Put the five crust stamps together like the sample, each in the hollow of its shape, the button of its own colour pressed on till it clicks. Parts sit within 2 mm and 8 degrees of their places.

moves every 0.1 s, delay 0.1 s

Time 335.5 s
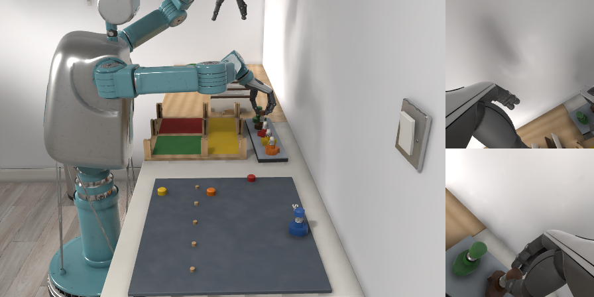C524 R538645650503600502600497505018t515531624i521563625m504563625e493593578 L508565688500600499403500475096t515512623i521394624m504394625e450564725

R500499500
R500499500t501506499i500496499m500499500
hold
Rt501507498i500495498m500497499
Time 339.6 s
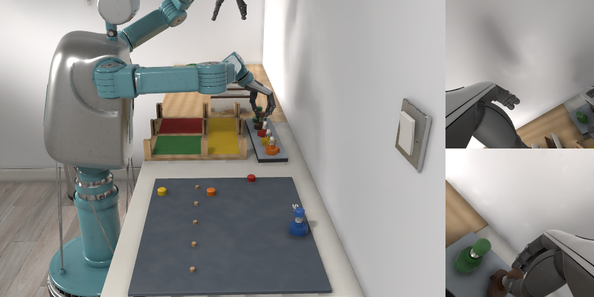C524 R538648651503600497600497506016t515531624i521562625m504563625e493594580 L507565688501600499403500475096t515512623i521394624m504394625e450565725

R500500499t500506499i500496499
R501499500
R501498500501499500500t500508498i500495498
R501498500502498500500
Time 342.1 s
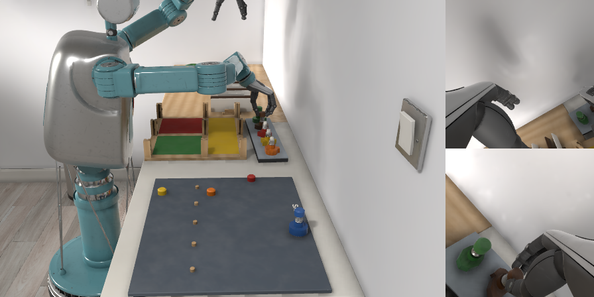C524 R539647651500600499599500512017t515531624i521562625m504563625e492594578 L508565688500600499403500475096t515512623i521394624m504394625e450564725

R500500500499500501500
hold
R499500500
R499501500
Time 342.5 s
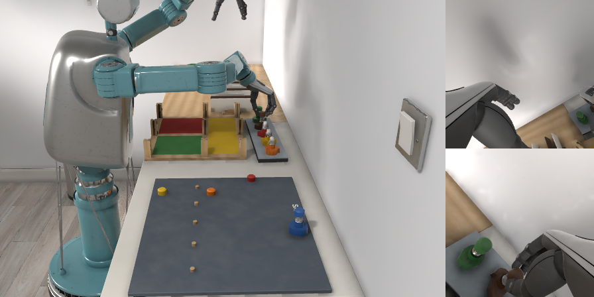C524 R538647651500600498599501513017t515531624i521562625m504563625e492593578 L508565688500600499403500475096t515512623i521394624m504394625e450564725

Rt499509498
R500502500
R500503500t499506498i500497499
R500503500m500498499
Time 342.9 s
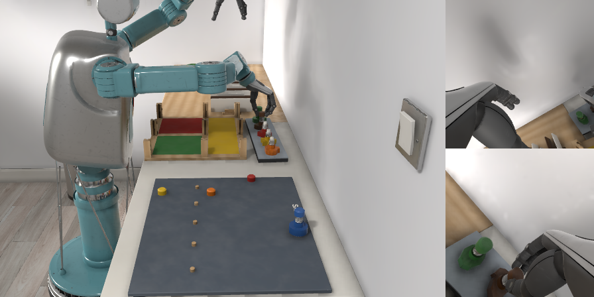C524 R538648651500600498599500512017t515531624i521562625m504563625e492594579 L507565688501600499403500475096t515512623i521394624m504394625e450564725

R501504500
Rt500508498i500495499m500497499
Rt501509498i500494499
Rm501496499
Rt501509498
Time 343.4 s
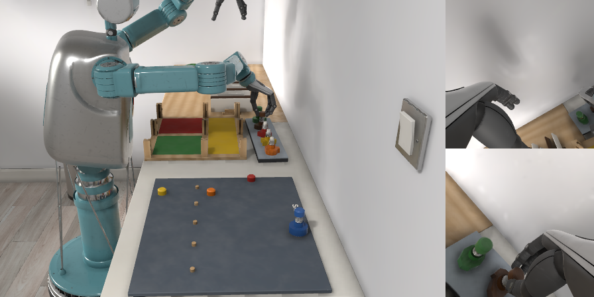C524 R539648651500600498599500512016t515531624i521561625m504563625e492594579 L507565688501600499403500475096t515512623i521394624m504394625e450564725

hold
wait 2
R500503499500499500500
R500503499500498500500t500508498i499496499m500497499
R500503499500498500500
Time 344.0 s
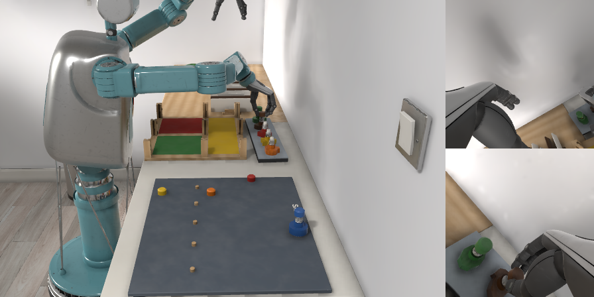C524 R539648651500600498599500513016t515531624i521561625m505563625e492594578 L507565688501600499403500475096t515512623i521394624m504394625e450564725

R500503499500498500500
R500503499500497501500
R500503499500497501500
R500503499500498500500
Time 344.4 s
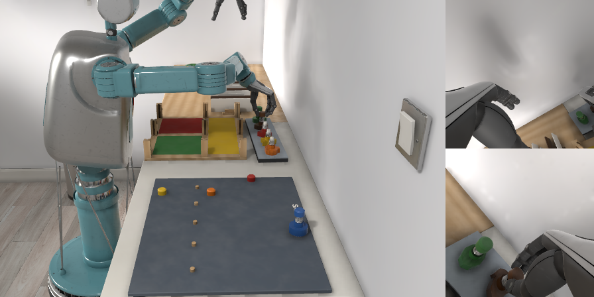C524 R539648651500600498599500517016t515531624i521562625m504563625e492594577 L507565688501600499403500475096t515512623i521394624m504394625e450564725

R499504500500498500500t500507498
hold
hold
Rt500508498
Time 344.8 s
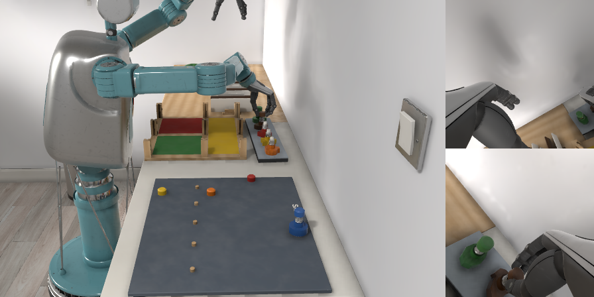C524 R539648651500600499598500519016t515531624i521562625m504563625e492594577 L507565688501600499403500475096t515512623i521394624m504394625e450564725

Rt500509498i500495498
R500504499
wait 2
R500503500t500509498
R500501500
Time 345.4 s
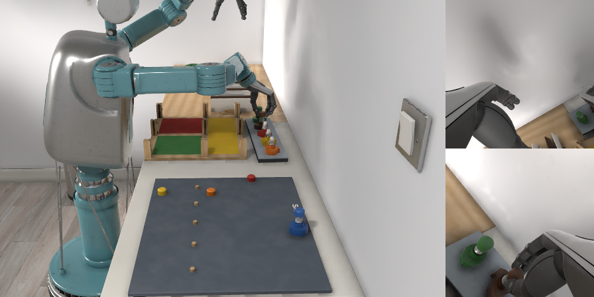C524 R539648650500600499598500519016t515531624i521562625m504563625e492594577 L507565688501600499403500475096t515512623i521394624m504394625e450564725

R500498501500499500500
R499496501
R500497500500499500500
R500498499500498500500t500508498i499496499
